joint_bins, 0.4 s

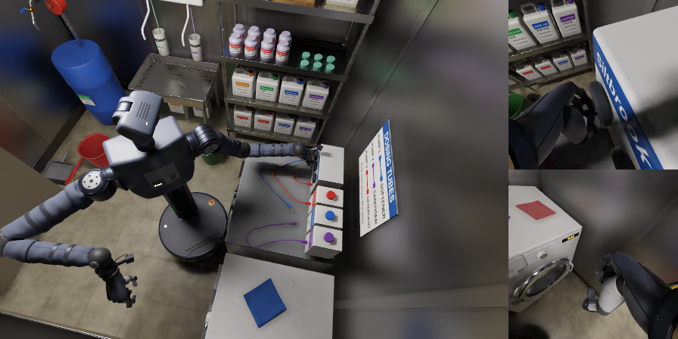R joints 81 83 -94 138 42 -64 93, 435 -289 185, 10 24 -97, 93 -36 0, 17, tips 17 24 106, 17 69 107, 6 44 74, -10 40 66, -22 39 59. L joints -8 34 56 82 5 -83 98, 243 775 36, 47 17 -87, 73 -62 28, 0, tips 12 -36 105, 19 -57 108, 6 -45 63, -10 -44 56, -22 -42 51. Torso joints 777. Base. Camera 712 49 1303, -41 28 -87, 51 86 4

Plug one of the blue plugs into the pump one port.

128 127 128 128 128 127 128 46 128 128 128 128 128 128 128 128 128 128 128 128 128 128 128 132 131 126 122 127 130 128 0 128 128 128 128 128 128 128 128 128 128 128 128 128 128 128 128 128 128 128
